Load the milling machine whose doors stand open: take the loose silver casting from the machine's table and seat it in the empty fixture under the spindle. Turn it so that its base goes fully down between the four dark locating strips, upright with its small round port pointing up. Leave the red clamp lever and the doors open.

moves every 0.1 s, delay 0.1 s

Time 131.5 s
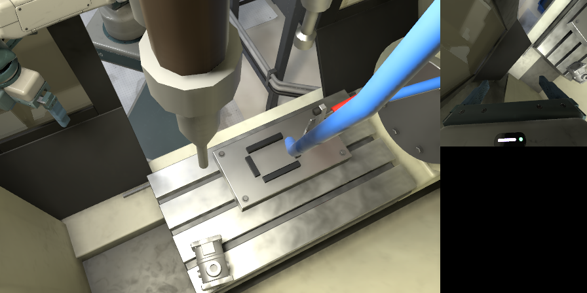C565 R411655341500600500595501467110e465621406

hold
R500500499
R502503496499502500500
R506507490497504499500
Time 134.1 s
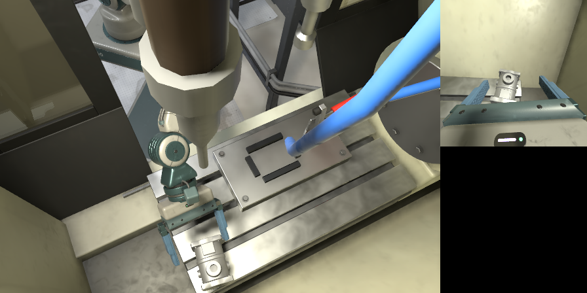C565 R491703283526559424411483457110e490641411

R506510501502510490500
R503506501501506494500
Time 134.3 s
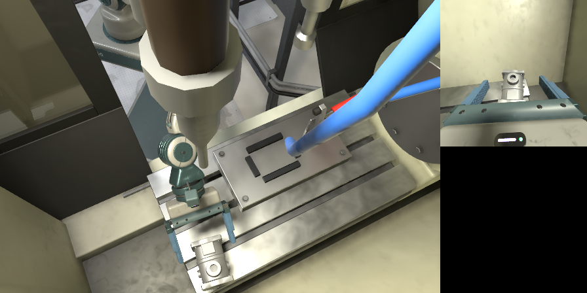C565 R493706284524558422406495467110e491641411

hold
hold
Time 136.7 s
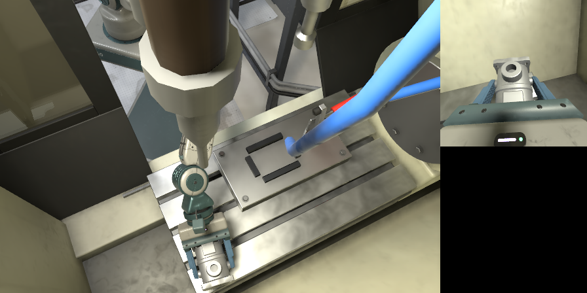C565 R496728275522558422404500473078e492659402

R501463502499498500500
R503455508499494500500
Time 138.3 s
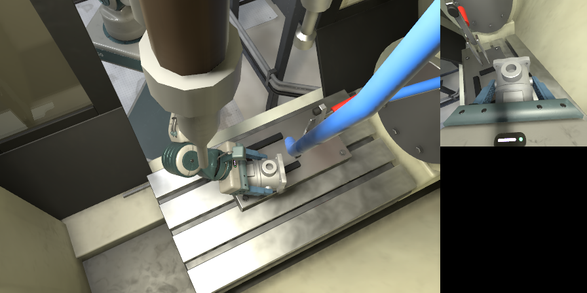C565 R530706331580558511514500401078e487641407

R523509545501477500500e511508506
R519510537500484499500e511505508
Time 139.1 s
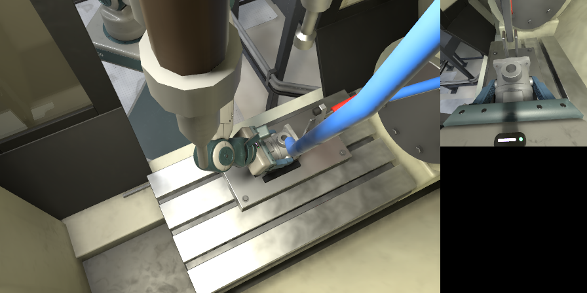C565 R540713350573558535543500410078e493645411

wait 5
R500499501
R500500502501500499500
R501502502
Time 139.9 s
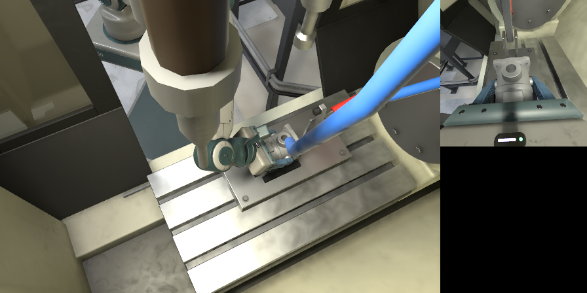C565 R540713350573558535543500410078e493645411

R500503500501501499500
R500504500
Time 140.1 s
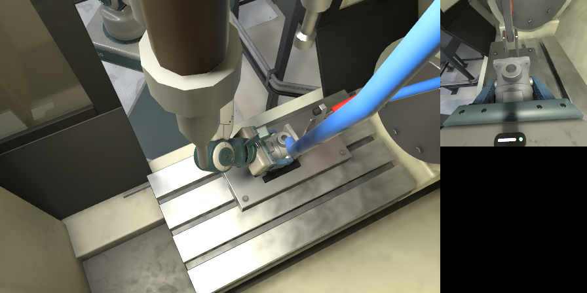C565 R541714351574558536543501410078e493646411

R499504500
R499504501
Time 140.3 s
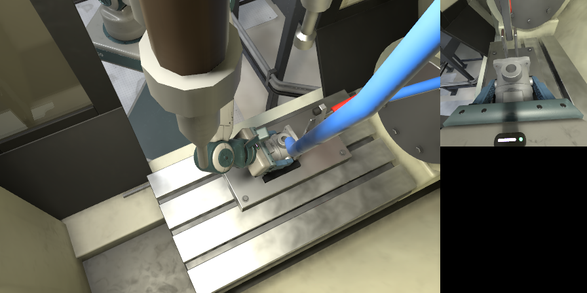C565 R541715351574557535542501409078e494646411

R499504501
R499504501
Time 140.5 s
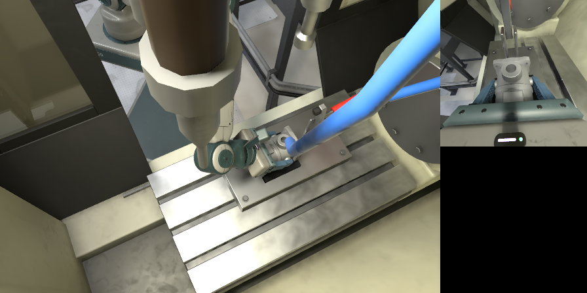C565 R541716351574557535542501409078e494647411

R499503500
R499503500
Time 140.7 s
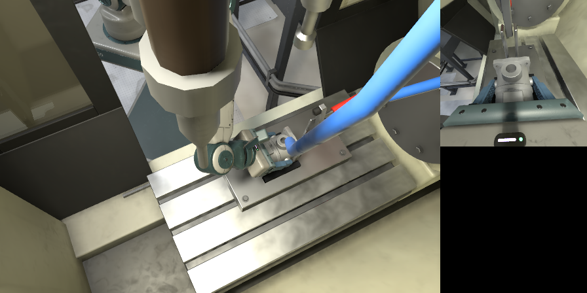C565 R540717351574557535542501409078e494647411

R499503500
hold
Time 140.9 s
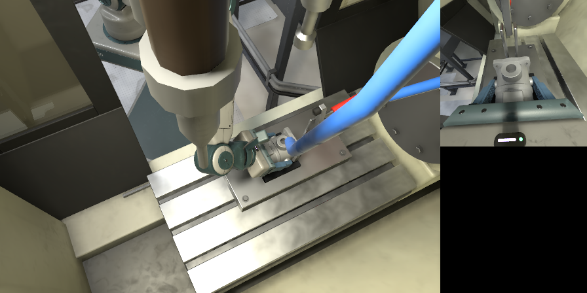C565 R540718351574557535542501409078e494648410

R499503500
R499499500
hold
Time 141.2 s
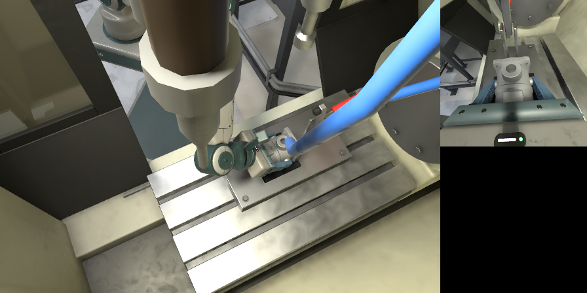C565 R541718351574557536542502409078e494648410

hold
hold
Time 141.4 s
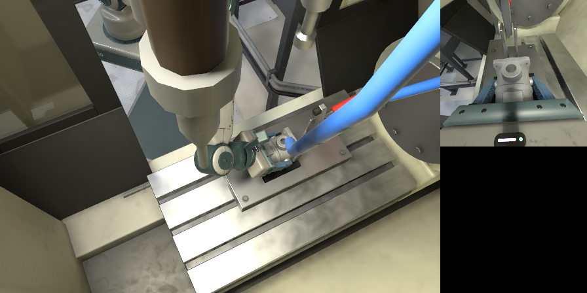C565 R540718351574557535542501409078e494648410

hold
R500500500500500500514
hold
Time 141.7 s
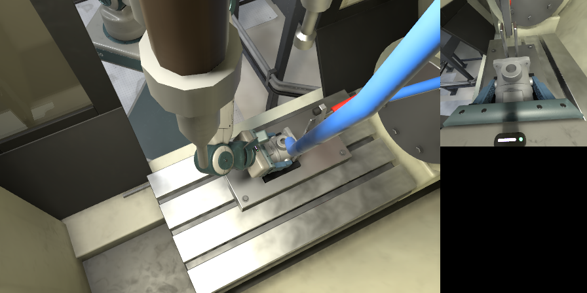C565 R540718351574557535542501409078e494648410

hold
hold
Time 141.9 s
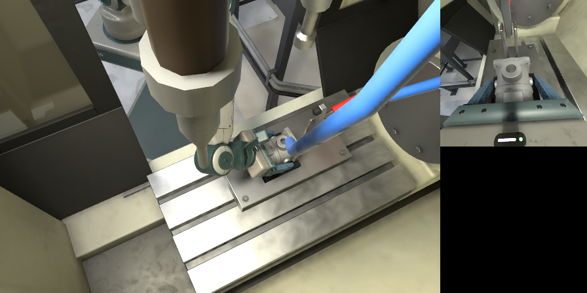C565 R541718351574557535542501409092e494648410

R498495500
R495486499
R491474497
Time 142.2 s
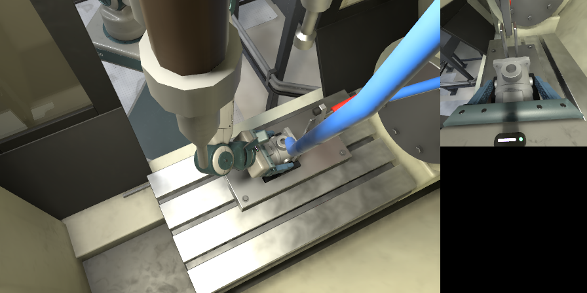C565 R540717351574557535542501409092e494648410

R488463495
R485454495
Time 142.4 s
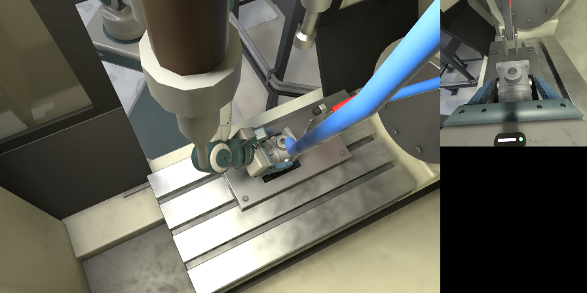C565 R539714350574557535542501409092e493645411

R482450497
R480449500
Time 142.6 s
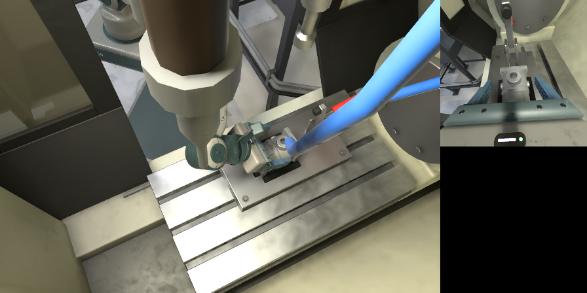C565 R536703349574557535542501409092e490640411

R479451503
R479457506
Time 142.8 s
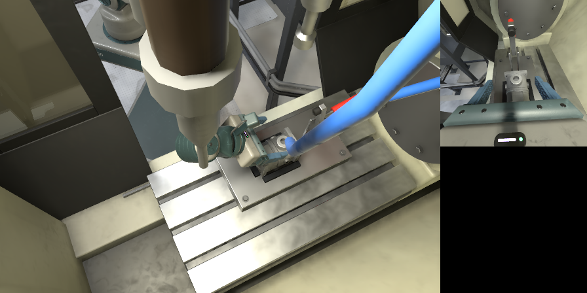C565 R532693349574557535542501409092e487635413

R482467508
R487479507
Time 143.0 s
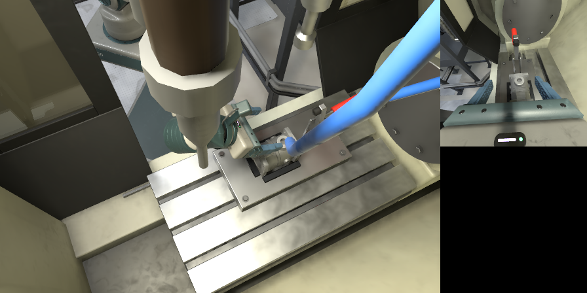C565 R528683350574557535542501409092e485630415

R493490504
R498497501
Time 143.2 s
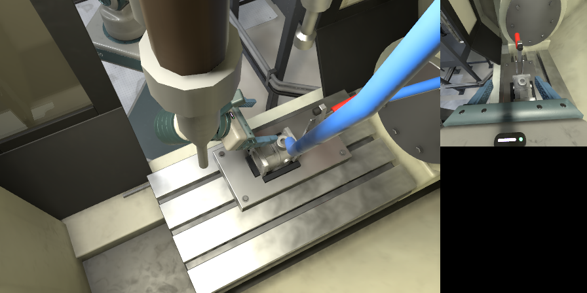C565 R525679351574557535542501409092e483626417

hold
hold
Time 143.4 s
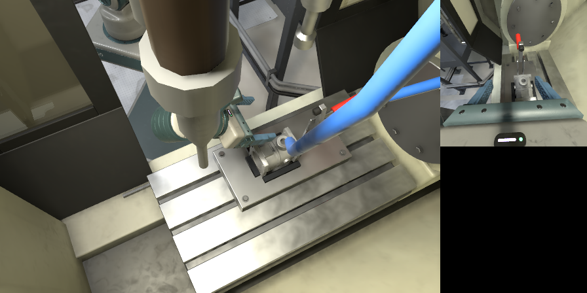C565 R524678351574557535542501409092e483626417

hold
hold
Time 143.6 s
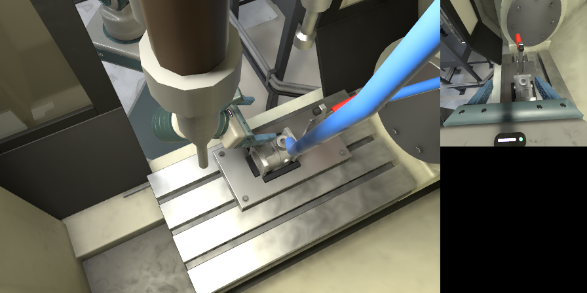C565 R524678351574557535542501409092e483626417

hold
hold
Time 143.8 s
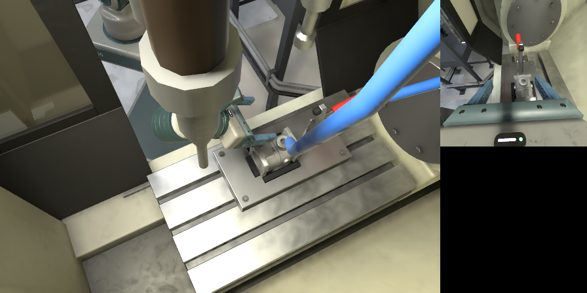C565 R524678351574557536542501409092e483626417

hold
hold
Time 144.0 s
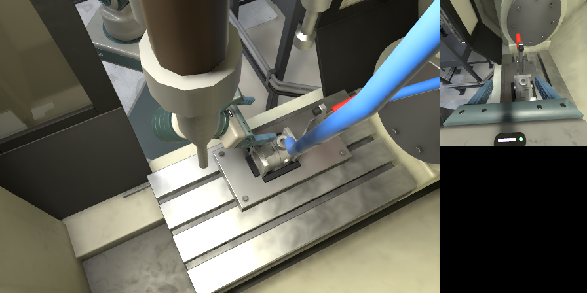C565 R524678351574557536542501409092e483626417

hold
hold
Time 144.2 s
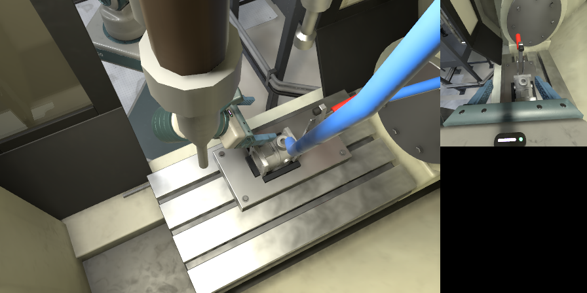C565 R524678351574557536542501409092e483626417

done
